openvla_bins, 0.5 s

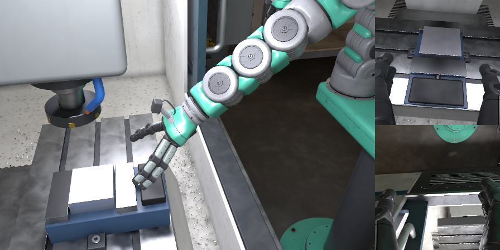R 274 -281 1042, 0 81 59, 19 58 -80, 126, tips 0 -75 146, 12 74 147, -12 74 147. L -106 70 725, -76 61 22, -22 -57 79, 126, tips 0 75 145, 12 -74 147, -12 -74 147. Camera 639, 0 -81 -59

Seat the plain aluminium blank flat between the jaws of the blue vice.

128 128 128 128 128 128 255 128 128 128 128 128 128 128 128 128 145 120 127 128 128 128 255 128 128 128 128 128 128 128 128 128
